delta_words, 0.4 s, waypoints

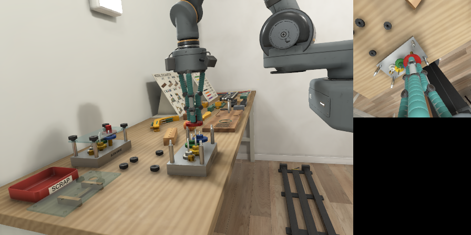R 41 138 699, 0 100 -1, 21 1 98, 15. Base. Camera 1062, -2 19 98, 100 8 0

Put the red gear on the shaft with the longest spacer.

R right 1 down 9 away 2 tipaway 0 close 15 B500499500
